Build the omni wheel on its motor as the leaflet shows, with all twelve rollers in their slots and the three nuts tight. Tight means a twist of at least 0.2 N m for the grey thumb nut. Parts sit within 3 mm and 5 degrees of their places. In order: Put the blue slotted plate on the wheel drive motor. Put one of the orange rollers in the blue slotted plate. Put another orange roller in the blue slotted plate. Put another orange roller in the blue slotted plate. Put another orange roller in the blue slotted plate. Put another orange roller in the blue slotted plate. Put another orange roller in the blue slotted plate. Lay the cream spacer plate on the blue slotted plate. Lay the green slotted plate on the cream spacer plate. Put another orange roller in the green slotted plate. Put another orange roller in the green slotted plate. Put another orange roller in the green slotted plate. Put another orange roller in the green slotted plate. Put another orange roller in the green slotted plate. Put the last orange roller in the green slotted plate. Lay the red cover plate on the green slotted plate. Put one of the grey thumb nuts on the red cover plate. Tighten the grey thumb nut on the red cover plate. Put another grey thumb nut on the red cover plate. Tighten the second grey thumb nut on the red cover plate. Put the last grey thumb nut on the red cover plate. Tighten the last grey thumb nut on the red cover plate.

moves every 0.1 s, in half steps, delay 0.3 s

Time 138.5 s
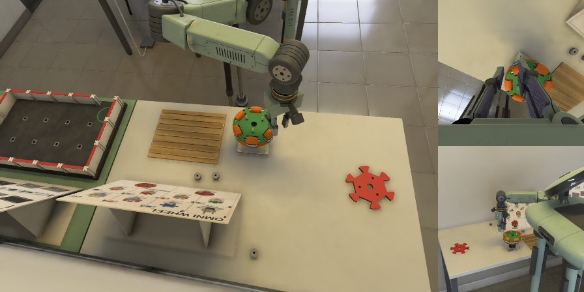C561 R522670353500600500406500465028e448614405

hold
hold
hold
hold
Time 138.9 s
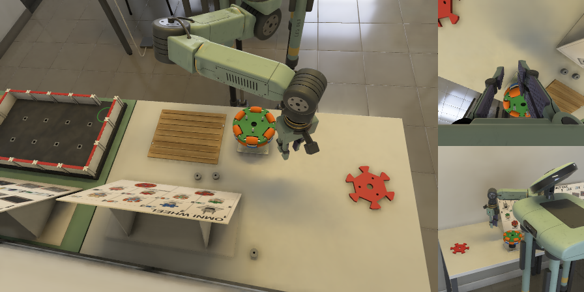C561 R526671336500600501406500465028e453614388

hold
hold
R513506497500496500500
R529516490500490500540
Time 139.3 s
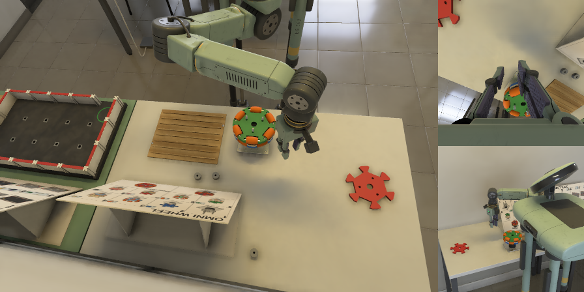C561 R526670337500600500406500465028e453614389

R557532481500480500540
R581542476500470500540
R603548469500466500540
R610552464498464500540
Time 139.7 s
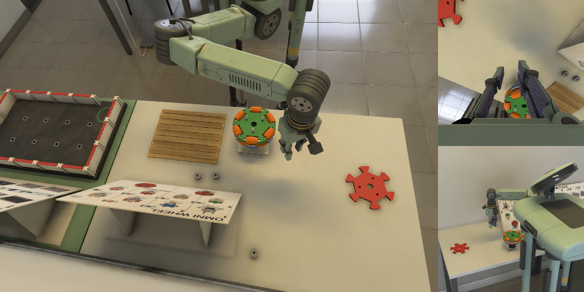C561 R529671336500600500408500462028e455615386

R618560462498464500540
R622564463498464498540
R620560464498464498540
R613554467498464500540
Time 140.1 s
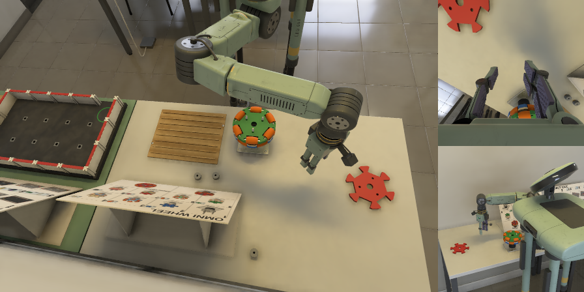C561 R548681330499600501418500442056e469620373

R598548472498466500538
R585546475498468500500
R563540481498478498500
R546534487498486498500
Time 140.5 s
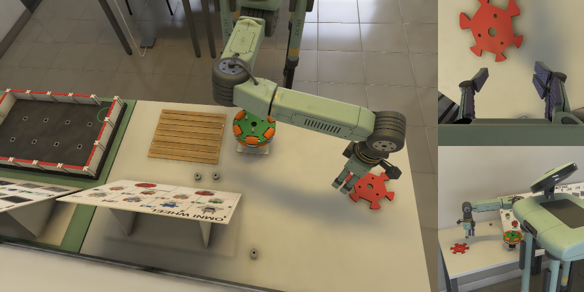C561 R572693322499600501436500423091e491629362

R522526492
R507522495
hold
R498504498
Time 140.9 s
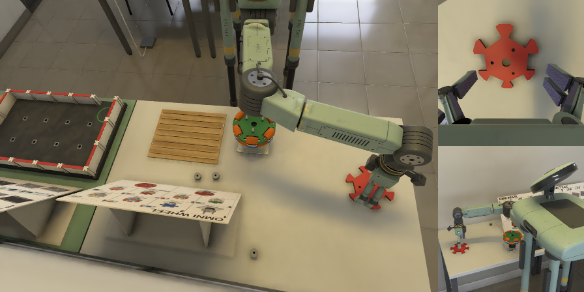C561 R586701318499600501450501414120e506635358

hold
R500500500
hold
R502508500
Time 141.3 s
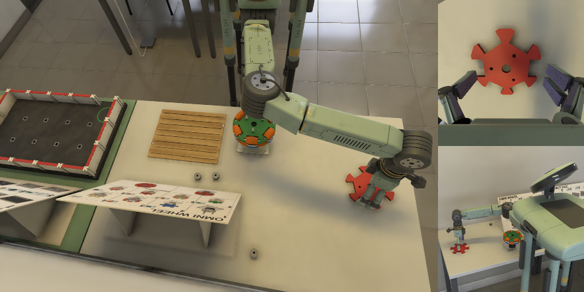C561 R587704318500600501450500413120e507637358

R504518501
R504526499
R502524498
R500514498
R500506498
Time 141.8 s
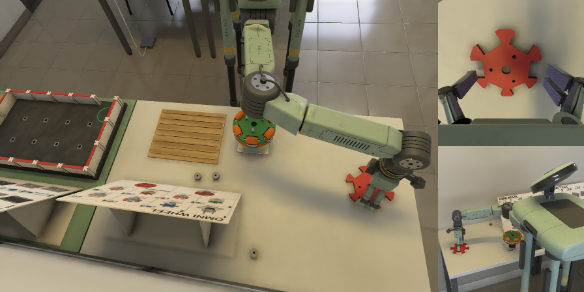C561 R587706318500600500450500413120e507638358

hold
R500502500500500500460
R500500500500500500460
R500500500500500500460
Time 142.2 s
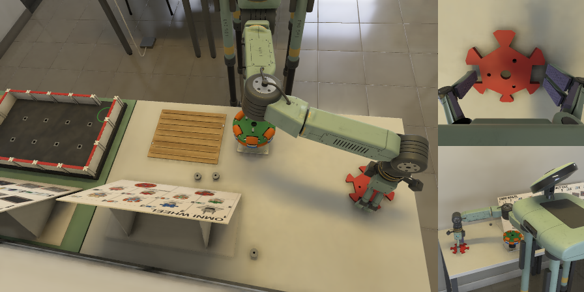C561 R588709318500600501450500413120e507639358

R500500500500500500460
R500500500500500500490
R500500500500500500490
R500500500500500500490
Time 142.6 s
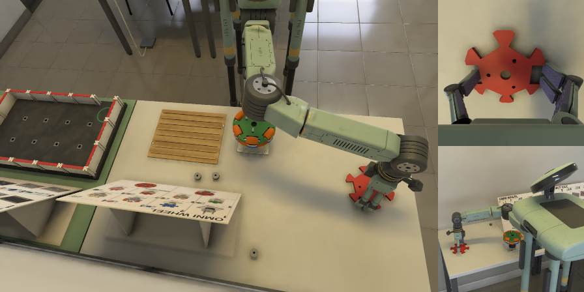C561 R588710318500600501450500413109e508639358

hold
R500498500
R498486500
R496470501500498500500
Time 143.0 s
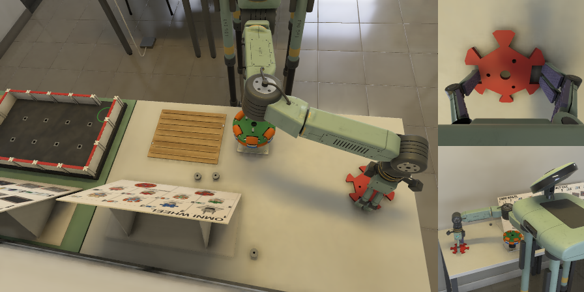C561 R588710318500600501450500413109e507639358

R475456513500492500500
R449446528500484500500
R421438545500470500500
R402438555500458500500
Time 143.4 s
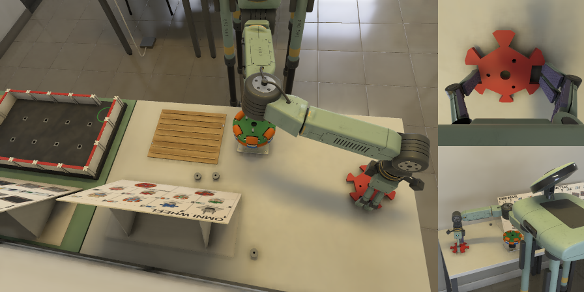C561 R587707318500600500451500413108e507638358

R393444559502450500500
R391450561504446501500
R391452563503444503500
R390452565502444502500e394494557
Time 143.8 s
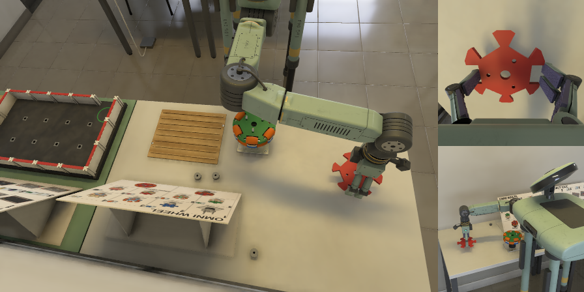C561 R573695325500600499468499405108e490630362

R389454569502442500500e394498567
R391458569504444501500e401500573
R389460571503444503500e405504580
R389460571502444502500
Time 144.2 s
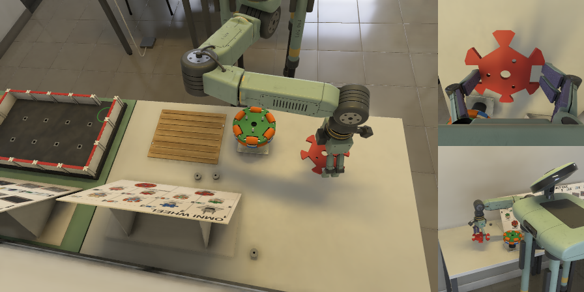C561 R551685338500600499507499400108e467626372

R388462566502444500500e413504600
R395464560504446501500e427488605
R410474550503452503500e442482598
R430490542502462502500e459480585
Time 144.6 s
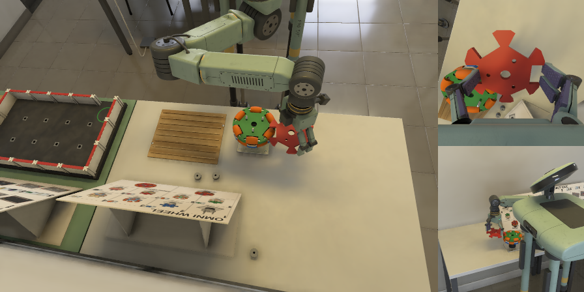C561 R528676352500600499545499411108e446628389

R451506528502474502500e473490562
R470516518502486500500
R484522507
R496520499500498500500
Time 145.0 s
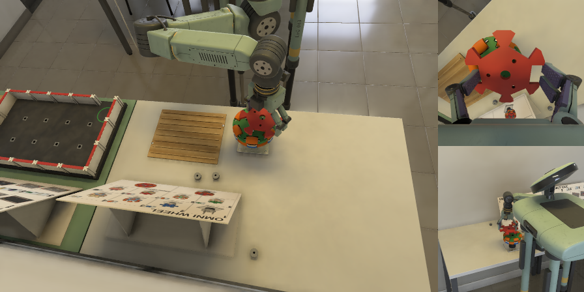C561 R510671363500600499572500431108e433625410

R500512498
hold
hold
hold
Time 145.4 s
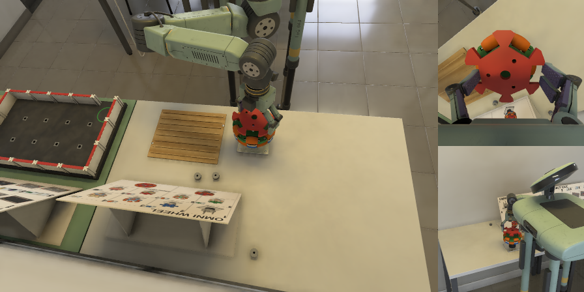C561 R505675365500600500577500436108e431627414

R500500500
hold
R498502502500500502500
R498504500
R500508500
R500510500
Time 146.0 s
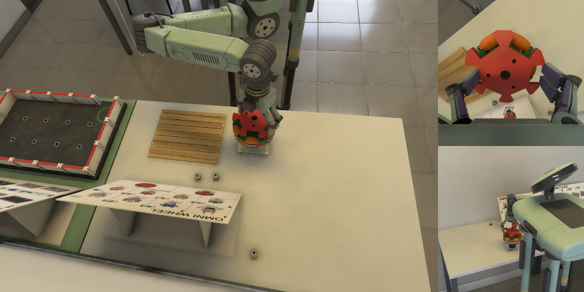C561 R505676365500600500577500436108e431627414

R500510500
R500508500
R500510500
R500512500
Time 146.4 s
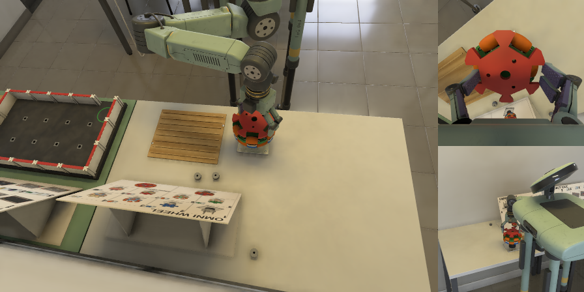C561 R505678365499600500577501436108e431628414

R500512500
R500510500
R500510500
R498512500
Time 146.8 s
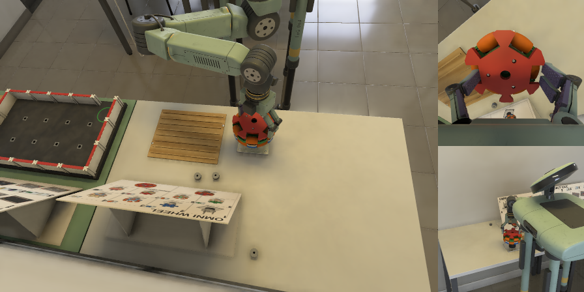C561 R505680365499600500577501436108e430629414

R498510500
R500500500
hold
hold
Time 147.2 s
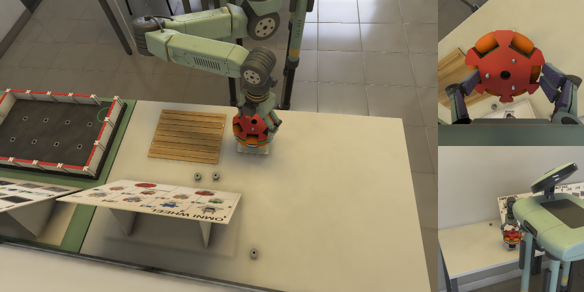C561 R505681365499600500577500436108e430630414

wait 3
R500500502
R497502503
hold
hold
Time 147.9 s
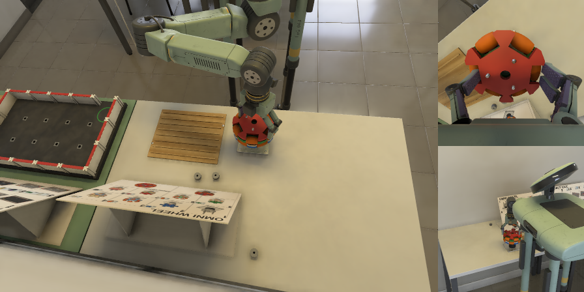C561 R505681365499600500577501436108e430630414

R500500502
R500502502
R500504502
R500508502
R500508502
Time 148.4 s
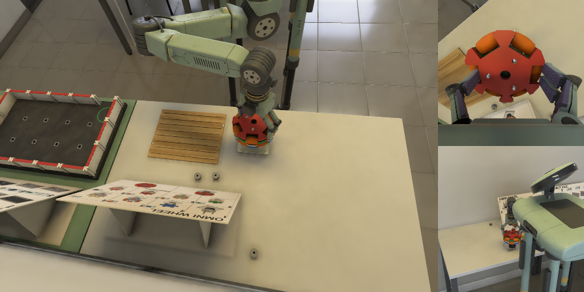C561 R505681365499600499577500436108e430630415

R500500500
hold
R500500502
R500500502
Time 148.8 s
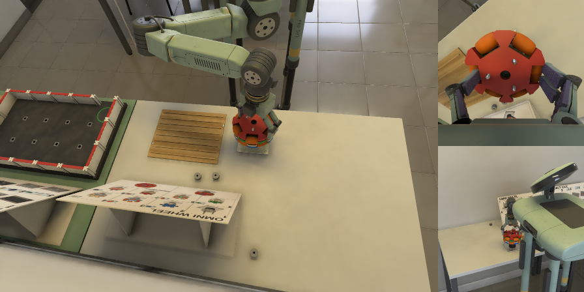C561 R505682365498600500577501436108e430630414

hold
hold
R500500502500500500514
hold
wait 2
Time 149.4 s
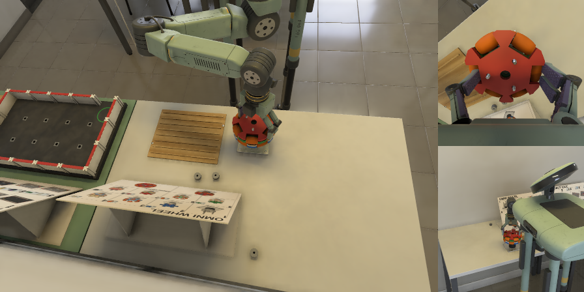C561 R505682365499600500577501436108e430630414

hold
R500492500500500498500
R500480500
R491478492
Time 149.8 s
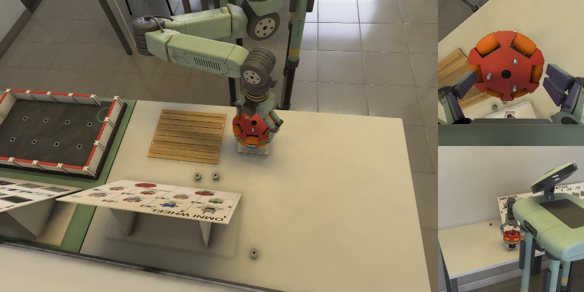C561 R505682366499600500577501436120e430630415

R478484479500500500460
R451496459500498500460
R427504440500494500460
R413510426500484500460
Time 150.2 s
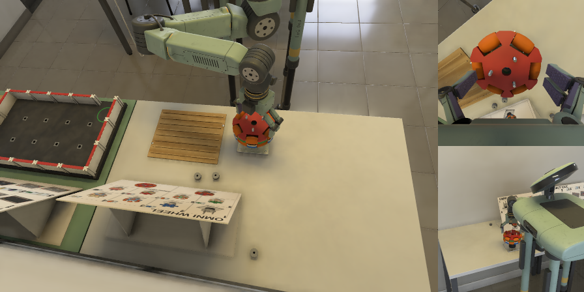C561 R504679365500600500577500436120e430629415

R409512417500474500460
R409522417500470500460
R408536421500470502460
R424554435498472502460
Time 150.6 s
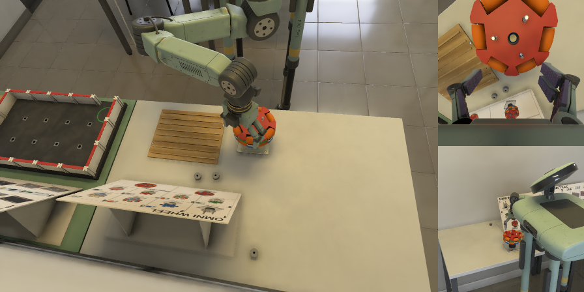C561 R491679354500600500580500440102e428633417

R446566448498476502466
R471566465498486502500
R488560481
R497544493
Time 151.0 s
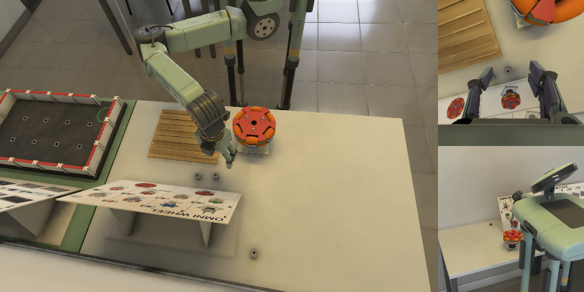C561 R473686338501600501591500458065e428639415

R500532498
R500516498
R500506500
hold
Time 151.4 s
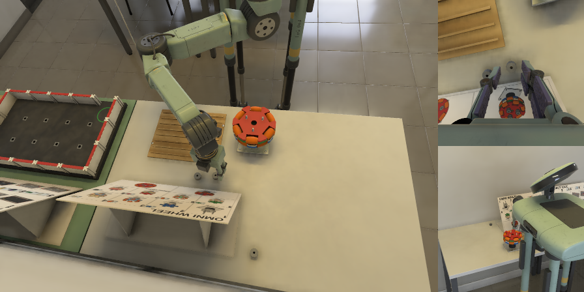C561 R469698334500600501593500464041e428646414

hold
R500510498
R502520498
R502526498
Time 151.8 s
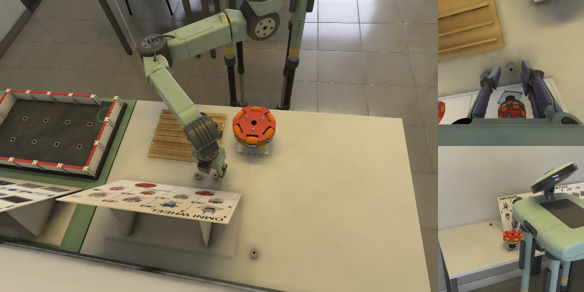C561 R469700334500600500593500464041e428647414

R500522498
R498514498
R498506500500498500460
R500502500
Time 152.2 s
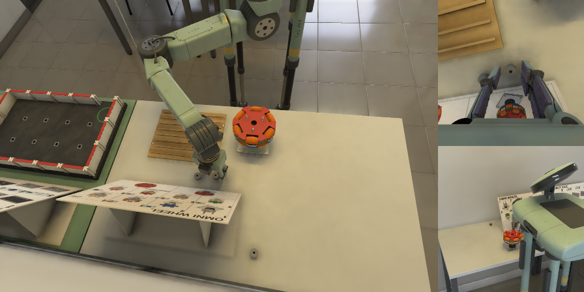C561 R470703333500600500593500464041e428648414

hold
hold
hold
hold
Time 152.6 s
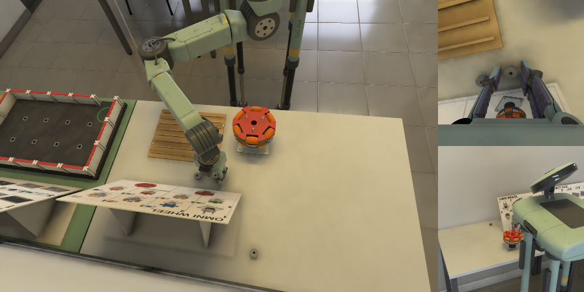C561 R469705333500600500593500464034e428649413

hold
hold
R500498500
R500488500
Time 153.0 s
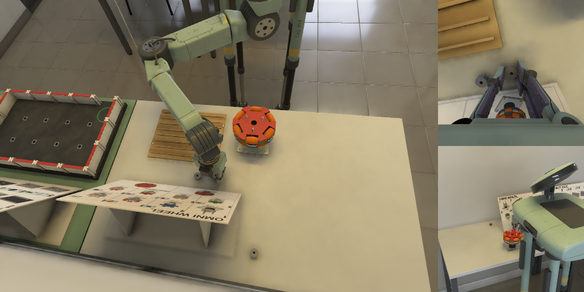C561 R470705333500600500593500464023e428649413

R500472502
R509444506500490500500
R522420513500476500500
R541402529500460500500
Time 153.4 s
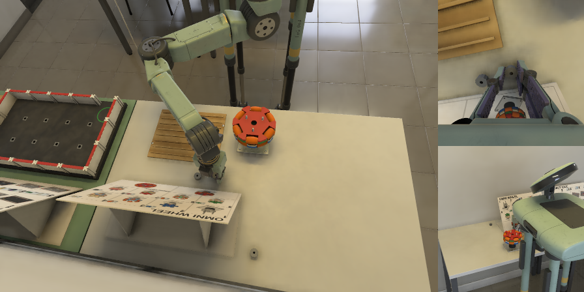C561 R470705333500600500593500464023e428649413

R554404544500452500500e505438505
R569416560500446500500e506430511
R580432568502444500500e507444508
R585446571502444500500
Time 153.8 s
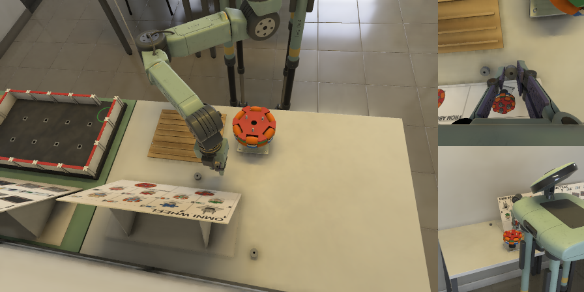C561 R474690336500600500598500479023e429641414

R582458566502444498500
R568466555502448498500
R552474546502452498500
R537488530502466498500
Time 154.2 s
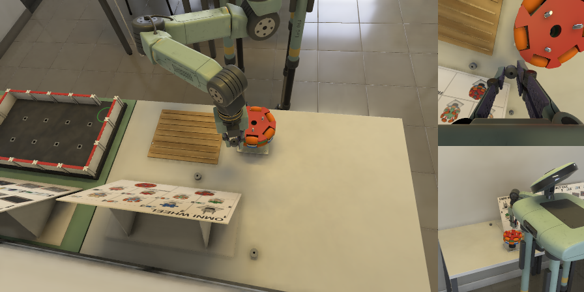C561 R489674349499600499598501518023e430630415

R525504518502480498500
R513514507
R503518503
R500514502
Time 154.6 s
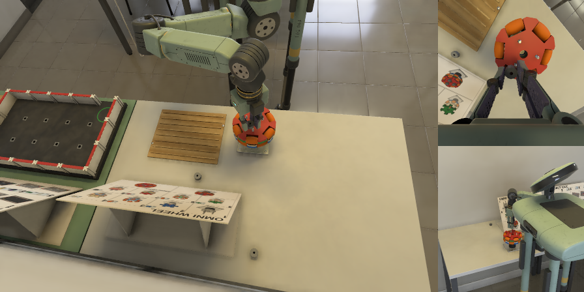C561 R501669359500600499587501549023e431629413

hold
hold
hold
hold
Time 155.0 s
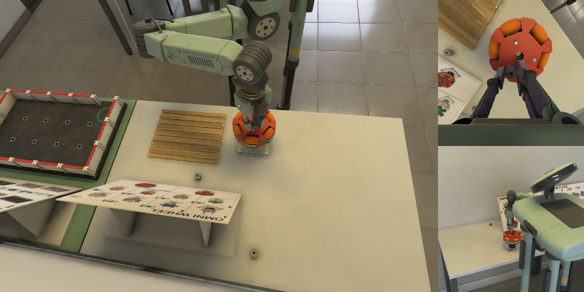C561 R502672360500600500586500552023e431630412

hold
R498504498
R498506498
R500508498
R500510500
R500512500
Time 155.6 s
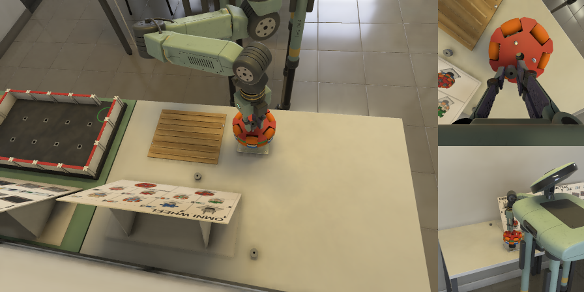C561 R502673360500600500586500551023e431631412

R500510500
R500508500
R500508500
R500508500
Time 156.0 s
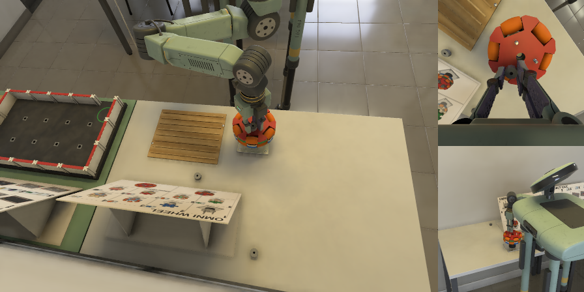C561 R502675360500600500586500551023e431632412

hold
R498502502
hold
hold
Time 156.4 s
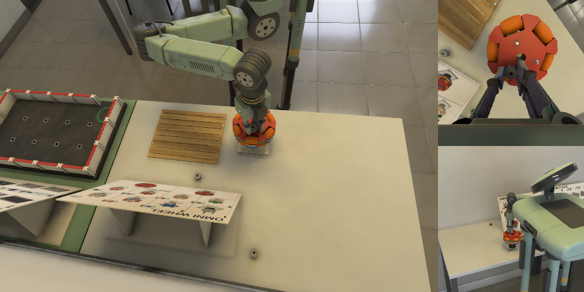C561 R502676359500600500586500551023e430633412

R500502502500546500500
R500504502500592502500
R500502502500618502500
R500502502500620500500e506450520
R502502502500618500500
R502502502500618500500
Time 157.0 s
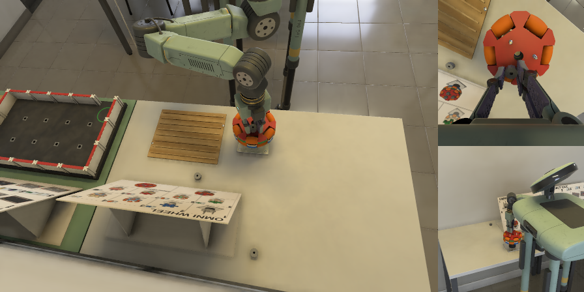C561 R502676359500600500597500523023e431630413

R502502502500616500500e508466512
R502502502500620500500e505480507
R502502502500620500500e498504500
R502502502500620500500e500498500
